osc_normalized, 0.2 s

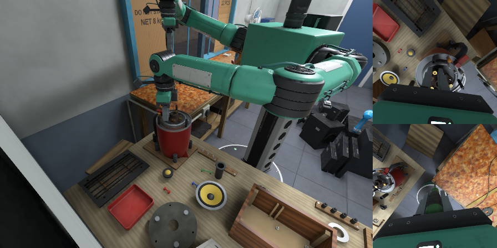R 499 -296 401, 0 0 -100, -26 -97 0, 29. L 640 -3 215, 0 0 -100, -51 -86 0, 15. Base. Camera 837 516 602, -39 -69 -61, -88 46 4

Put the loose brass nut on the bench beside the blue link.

[0.000, 0.000, 0.000, 0.000, 0.000, 0.000, 1.00, -0.003, 0.004, 0.001, 0.000, 0.000, 0.000, 0.97, 0.000, 0.000, 0.000]
